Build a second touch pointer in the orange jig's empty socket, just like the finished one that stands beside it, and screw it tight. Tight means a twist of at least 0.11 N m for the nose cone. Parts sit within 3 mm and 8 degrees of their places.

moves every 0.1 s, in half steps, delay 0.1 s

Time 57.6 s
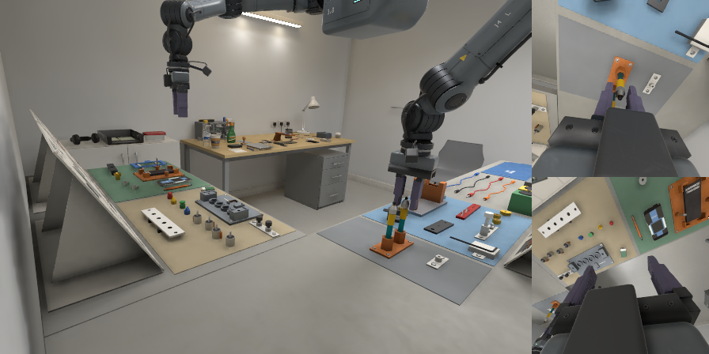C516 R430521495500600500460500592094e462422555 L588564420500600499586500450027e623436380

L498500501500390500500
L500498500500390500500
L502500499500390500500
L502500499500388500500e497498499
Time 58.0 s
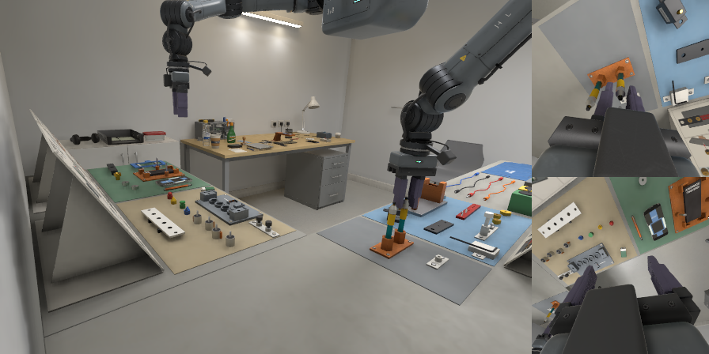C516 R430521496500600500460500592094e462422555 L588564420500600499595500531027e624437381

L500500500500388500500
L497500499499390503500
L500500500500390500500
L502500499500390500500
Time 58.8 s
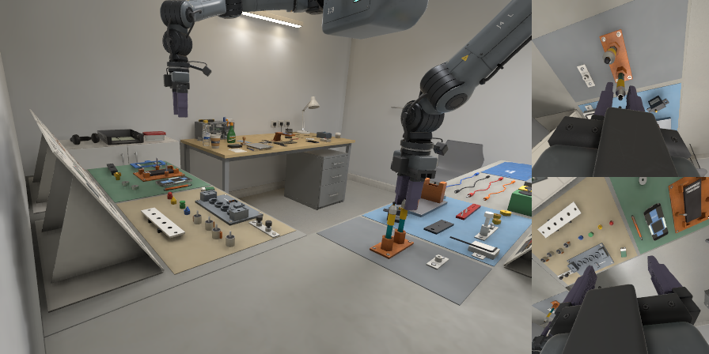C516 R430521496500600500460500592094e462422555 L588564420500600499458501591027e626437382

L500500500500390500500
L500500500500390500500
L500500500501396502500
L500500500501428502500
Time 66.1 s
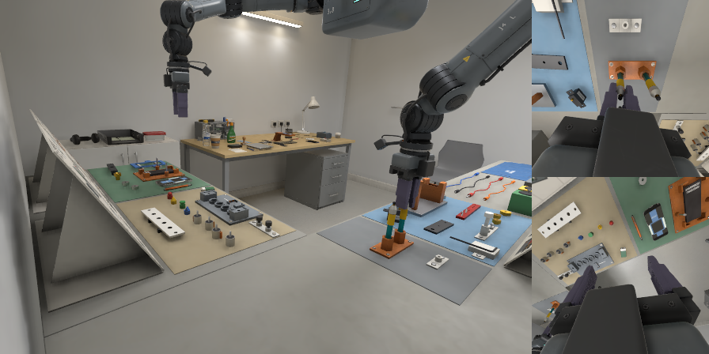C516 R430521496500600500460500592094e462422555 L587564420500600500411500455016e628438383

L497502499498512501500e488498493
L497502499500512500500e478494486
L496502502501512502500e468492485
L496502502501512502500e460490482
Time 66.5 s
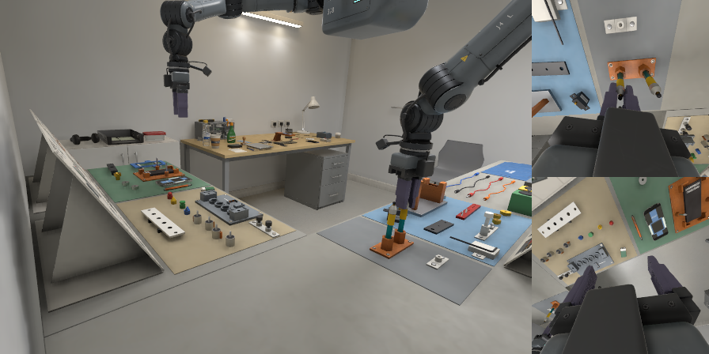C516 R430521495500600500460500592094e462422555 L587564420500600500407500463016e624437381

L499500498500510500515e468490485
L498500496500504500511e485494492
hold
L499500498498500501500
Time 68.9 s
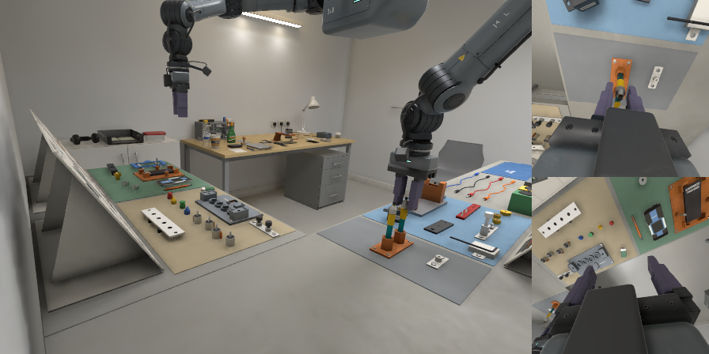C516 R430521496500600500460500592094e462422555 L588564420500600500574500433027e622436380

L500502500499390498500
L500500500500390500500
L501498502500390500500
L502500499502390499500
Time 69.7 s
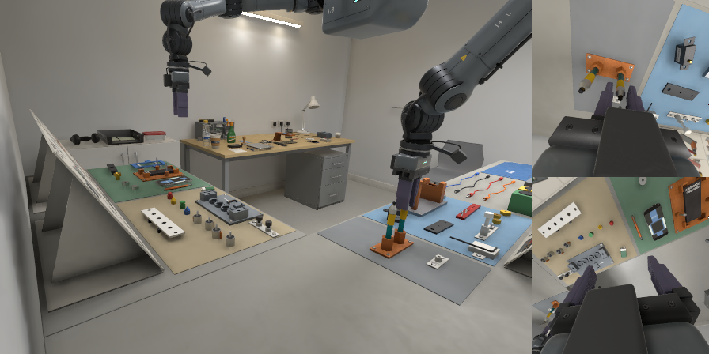C516 R430521496500600500460500592094e462422555 L588564420500600501558500581027e624436381

L502500499500390500500
L500500500502390499500
L500500500502390499500
L500500500499390498500
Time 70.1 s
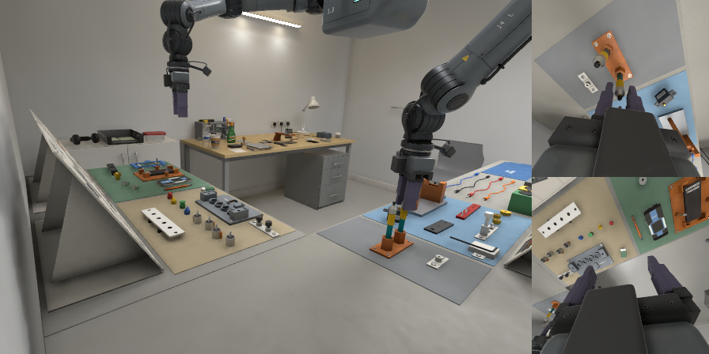C516 R430521496500600500460500592094e462422555 L588564420500600501479499598027e625436382

L500500500499388498500
L500500500500388500500
L500500500500390500500
L501500502500396500500
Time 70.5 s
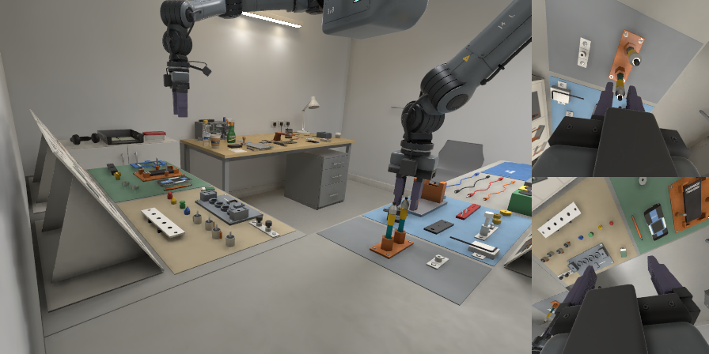C516 R430521495500600500460500592094e462422555 L588564420500600500413500549027e627437383

L499500503500426500500
L500498500500460500500
L500500500500476500500
L500500500500478500500
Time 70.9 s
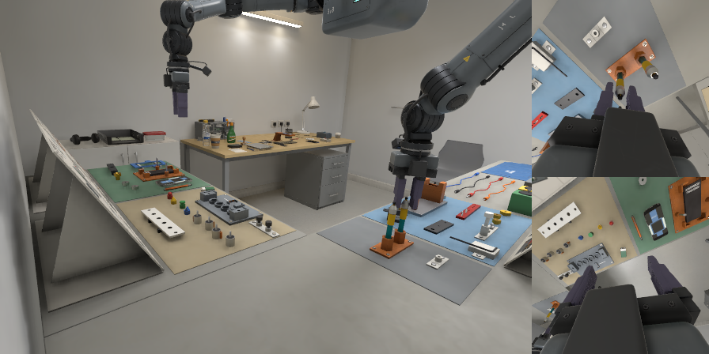C516 R430521495500600500460500592094e462422555 L588564420500600500401500511027e627437383

L500500500500478500500
L499500498500478500500
L499500498500478500500
L500500500500478500500
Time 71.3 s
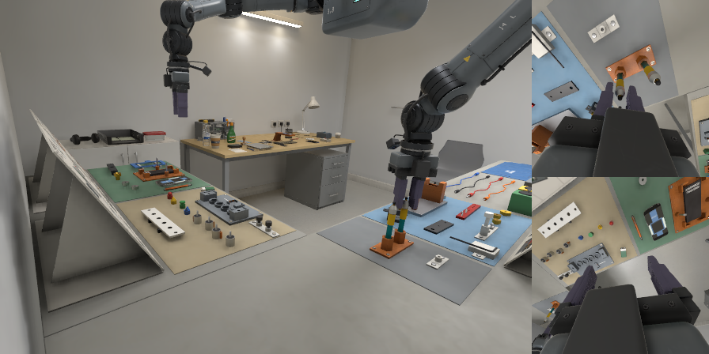C516 R430521496500600500460500592094e462422555 L588564420500600500400500494027e628438383

L499500503500478500500
L497500504500478500500e529512519
L499500503500480500500e557522539
L505500502502480499500e564526549
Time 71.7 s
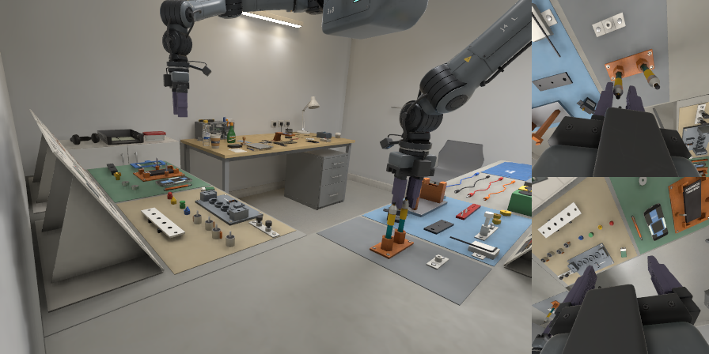C516 R430521496500600500460500592094e462422555 L587564420500600500402500478027e634440387

L501500497500478500500e556526550
L498500496498478501500e551526553
L499500498500478500500e547528555
L502500499500480500500e543528557
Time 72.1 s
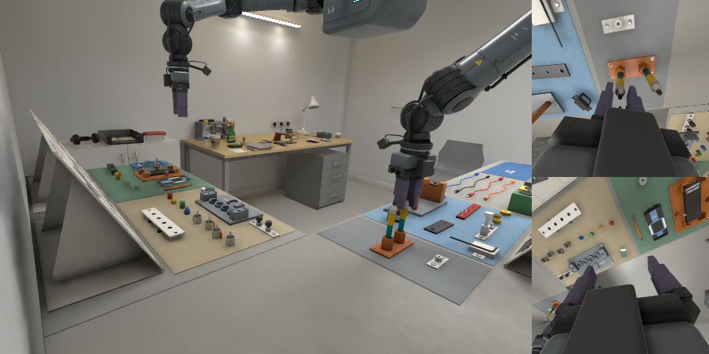C516 R430521496500600500460500592094e462422555 L588564420500600501408500462027e645446399

L499500498498480501500e538528559
L499500498499478498500e533530562
L500502500499478498500e529532564
L500502500500478500500e527532569
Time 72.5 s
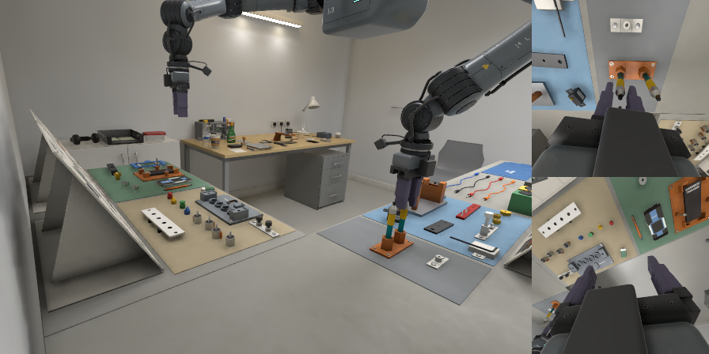C516 R430521495500600500460500592094e462422555 L588564420500600500415500447027e653452412

L498500501500468500500e529548604
L497498499500452500500e522566650
L502502504500458500473e507556632
L501502502499480498500
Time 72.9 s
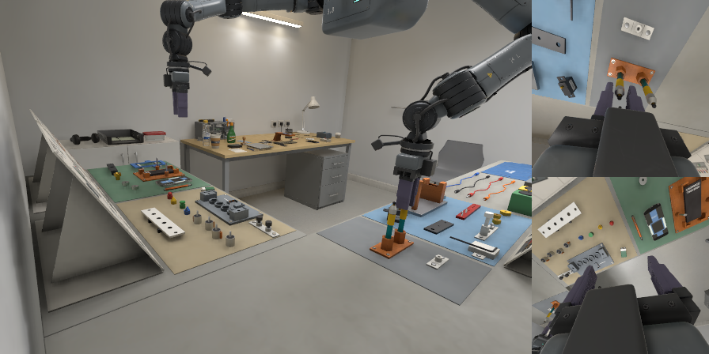C516 R430521496500600500460500592094e462422555 L588564420500600501432501427027e657461432

hold
hold
L501500502
L501500502
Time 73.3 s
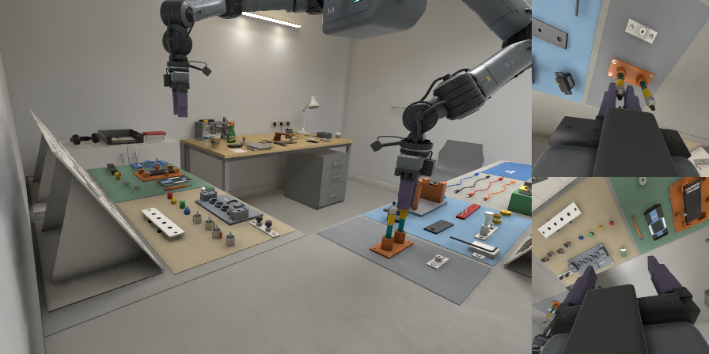C516 R430521496500600500460500592094e462422555 L588564420500600500435501424016e657464440

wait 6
L501500502
hold
hold
L501500502500526500500e499506516
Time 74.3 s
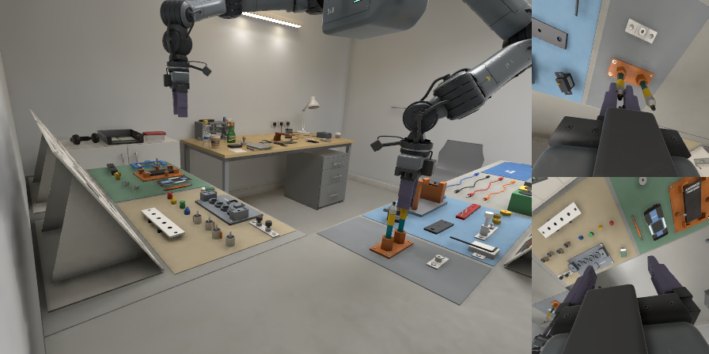C516 R430521495500600500460500592094e462422555 L588564420500600500435500424016e657464440

L501500502500558500500e501500506
L501500502502584499500
L503500501502602499500
L503500501502610499500
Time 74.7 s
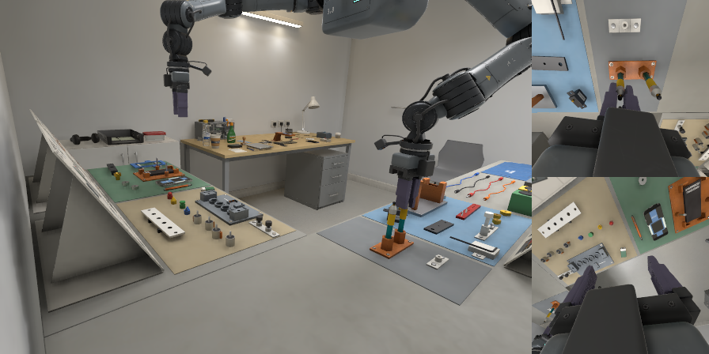C516 R430521495500600500460500592094e462422555 L588564420500600500404500474016e657461432

L501500502500610500500
L501500502502610499500e480462410
L500500500502610499500
L500500500502610499500
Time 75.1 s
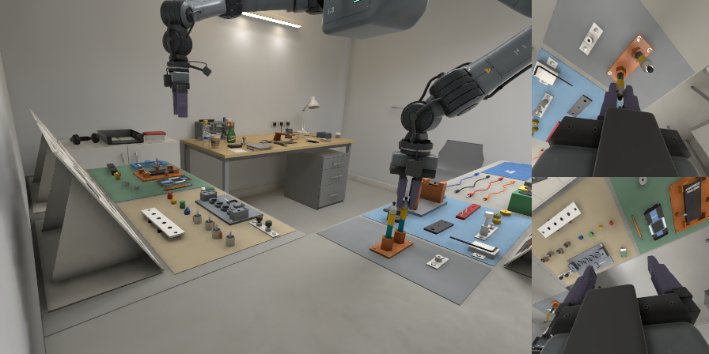C516 R430521495500600500460500592094e462422555 L588564420500600500411500545016e655454418

L501500502500610500500
L501500502500610500500
L501500502502610499500
L501500502502610499500
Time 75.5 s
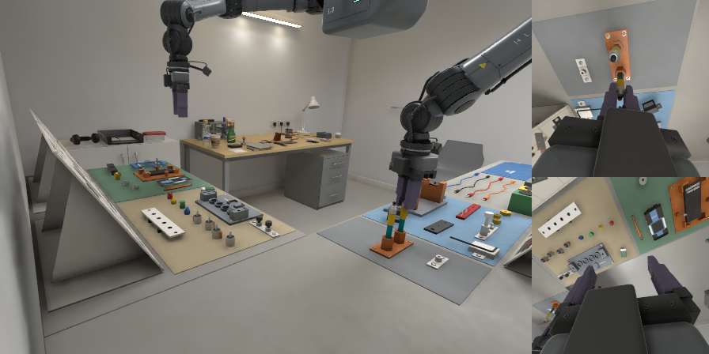C516 R430521495500600500460500592094e462422555 L588564420500600500484501599016e647447400

L501500502503612501500
L501500502503610501500
L499500503500610500500
L499500503500610500500
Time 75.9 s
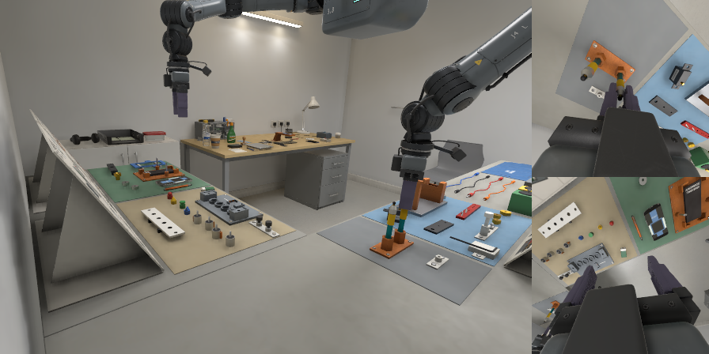C516 R430521495500600500460500592094e462422555 L588564420500600499563500577016e640443393

L499500503502610499500
L501500502502612499500
L501500502502612499500
L501500502502610499500
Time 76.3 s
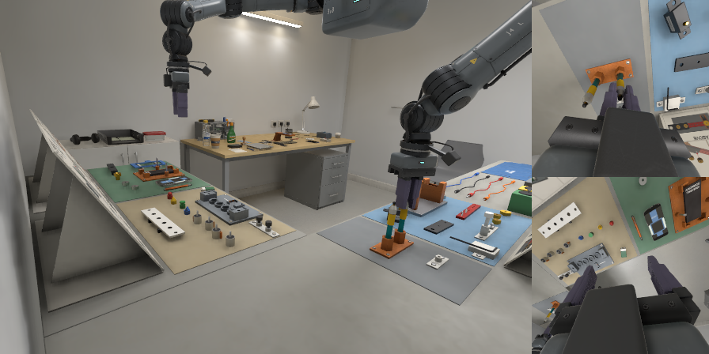C516 R430521495500600500460500592094e462422555 L588564420500600500600500504016e636441389

L501500502500610500500
L501500502501612502500
L501500502502612499500
L501500502502610499500
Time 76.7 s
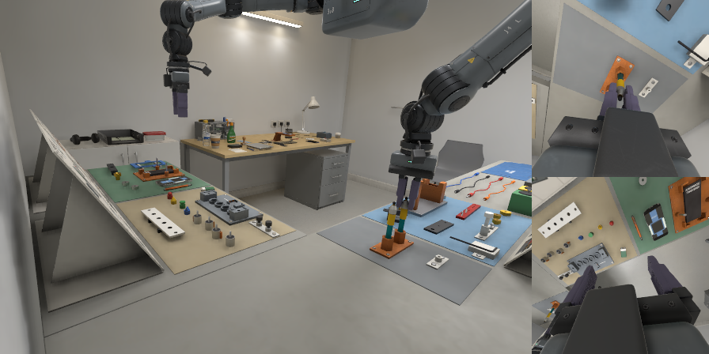C516 R430521495500600500460500592094e462422555 L588564420500600500570500428016e633440387

L501500502500610500500
L501500502500612500500
L501500502502612499500
L501500502502612499500
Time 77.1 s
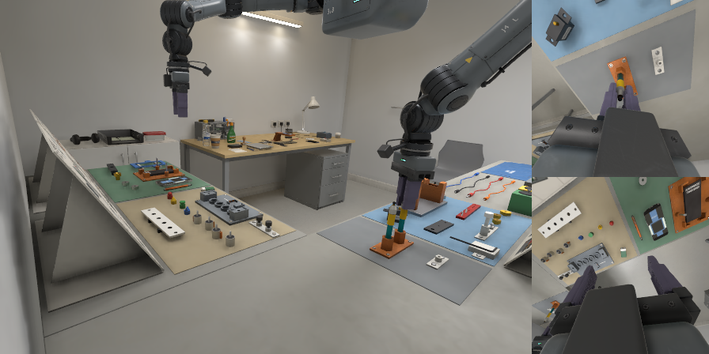C516 R430521495500600500460500592094e462422555 L588564420500600500494500400016e630439385

L501500502501612502500
L499500503501612502500
L501500502502606499500
L501500502502572499500
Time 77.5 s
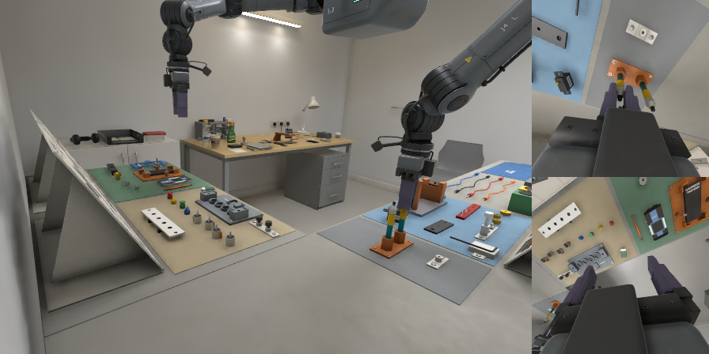C516 R430521495500600500460500592094e462422555 L588564420500600500423500437017e629438384

L501500502500534500500
L503500501500516500500
L501500502500512500500
L503500501500512500500
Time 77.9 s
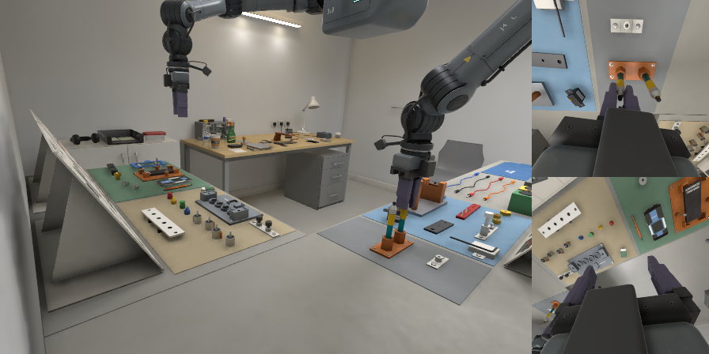C516 R430521495500600500460500592094e462422555 L588564420500600500412500452016e628438384

L501500502502514499500
L501500502502514499500e486498494
L501500502500512500500e476494487
L500502504500512500500e467492483
